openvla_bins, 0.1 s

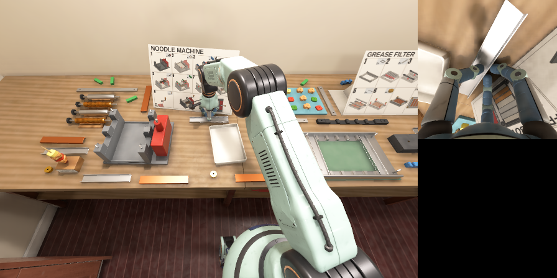R 1 -119 887, 0 55 84, -2 -84 55, 14, tips 0 -15 146, 12 7 147, -13 8 147. Base. Head 0 57. Camera 696, 0 -54 -84

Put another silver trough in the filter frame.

128 128 128 128 128 128 10 128 130 128 128 128 128 130 127 128 128 128 128 128 128
